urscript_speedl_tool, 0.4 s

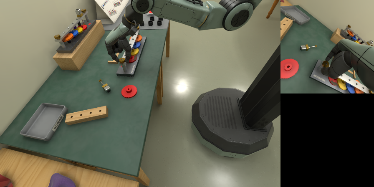R -144 393 520, 0 100 -2, -97 0 26, 15, tips 21 32 149, 21 80 150, 9 52 83, -13 49 75. Base. Camera 1310, -12 78 61, 99 15 0

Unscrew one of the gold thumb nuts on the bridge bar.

speedl(in_tool([0.002, 0.001, 0.001, 0.00, 0.00, 1.38]), a=5)
rq_move(223)
set_thumb([0.000, 0.000, 0.000])
set_index([0.000, 0.000, 0.000])
set_middle([-0.002, -0.002, 0.010])
set_ring([0.000, 0.000, 0.010])
set_base([0.000, 0.000, 0.000])
